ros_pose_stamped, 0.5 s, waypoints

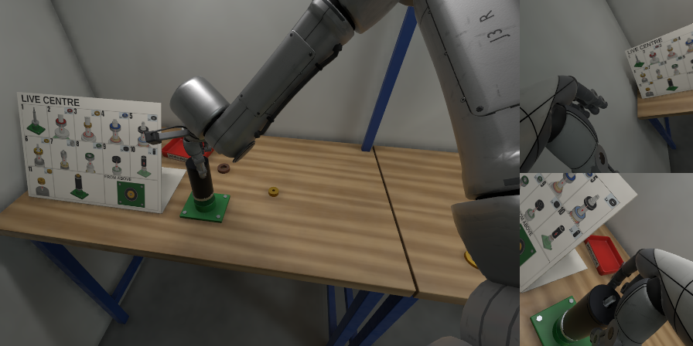R 627 -50 163, 0 0 -100, 100 0 0, 35, tips 14 20 133, 17 95 134, 7 48 68, -11 46 61. L 460 524 500, 0 0 -100, -100 0 0, 104, tips 9 10 133, 25 -112 135, 7 -113 135, -11 -113 131. Base. Head -20 41. Camera 134 -26 557, 70 -26 -66, -34 -94 0
right_pose: {position: {x: 0.6273, y: -0.0497, z: 0.1631}, orientation: {x: 0.707, y: 0.707, z: 0.000, w: 0.001}}
right_gripper: {position: 0.0351}
right_thumb: {thumb_x: 0.0137, thumb_y: 0.0202, thumb_z: 0.1330}
right_index: {index_x: 0.0171, index_y: 0.0948, index_z: 0.1342}
right_middle: {middle_x: 0.0069, middle_y: 0.0480, middle_z: 0.0683}
right_ring: {ring_x: -0.0111, ring_y: 0.0464, ring_z: 0.0609}
left_pose: {position: {x: 0.4602, y: 0.5235, z: 0.5004}, orientation: {x: 0.707, y: -0.707, z: 0.000, w: 0.001}}
left_gripper: {position: 0.1037}
left_thumb: {thumb_x: 0.0088, thumb_y: 0.0099, thumb_z: 0.1331}
left_index: {index_x: 0.0249, index_y: -0.1125, index_z: 0.1348}
left_middle: {middle_x: 0.0065, middle_y: -0.1126, middle_z: 0.1353}
left_ring: {ring_x: -0.0114, ring_y: -0.1132, ring_z: 0.1313}
base: {forward: 0.0000, left: 0.0000, turn_left: 0.000}
head: {pan: -0.351, tilt: 0.724}

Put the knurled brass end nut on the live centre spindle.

right_pose: {position: {x: 0.6277, y: -0.0554, z: 0.2176}, orientation: {x: 0.707, y: 0.707, z: 0.000, w: 0.001}}
right_gripper: {position: 0.0515}
right_thumb: {thumb_x: 0.0117, thumb_y: 0.0062, thumb_z: 0.1340}
right_index: {index_x: 0.0163, index_y: 0.0972, index_z: 0.1355}
right_middle: {middle_x: 0.0069, middle_y: 0.0472, middle_z: 0.0802}
right_ring: {ring_x: -0.0110, ring_y: 0.0431, ring_z: 0.0710}
left_pose: {position: {x: 0.4600, y: 0.5237, z: 0.5005}, orientation: {x: 0.707, y: -0.707, z: 0.000, w: 0.001}}
base: {forward: -0.0001, left: 0.0000, turn_left: 0.000}
